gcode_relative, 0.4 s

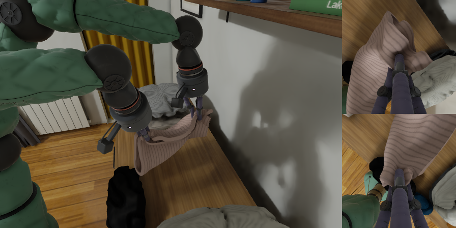R 369 431 308, -10 35 -93, 88 47 8, 8. L 455 585 308, 12 11 -99, 87 47 16, 11. Camera 632 164 645, -44 67 -59, 85 53 -3

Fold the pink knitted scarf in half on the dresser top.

T1 G91 G1 X-32.7 Y43.3 Z-24.2 A1.3 B2.9 C-1.8 S6.3
T2 G91 G1 X-26.0 Y40.3 Z-23.0 A0.4 B6.6 C-1.7 S7.2
